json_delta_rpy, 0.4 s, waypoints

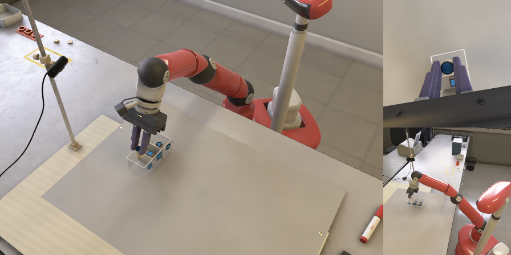R 510 454 110, 29 28 -92, 71 -71 0, 19. Camera 499 1145 897, -14 -68 -72, -98 20 0

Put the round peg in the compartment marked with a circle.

{"arm": {"position": {"x": 1.8, "y": 1.1, "z": -19.3}, "rotation": {"roll": -1.5, "pitch": 1.9, "yaw": 0.0}, "grip": 0.16}}
